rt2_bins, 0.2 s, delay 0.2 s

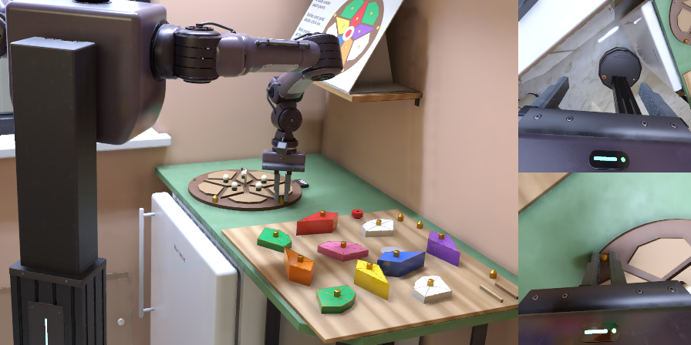R 481 -324 30, -12 -3 -99, -24 97 0, 14. L 358 217 415, 0 0 -100, 0 -100 0, 110. Base. Camera -1447 -763 755, 92 24 -32, 27 -96 5

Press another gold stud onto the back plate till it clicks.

0 128 127 128 129 128 128 193 128 128 128 128 128 128 0 128 128 128
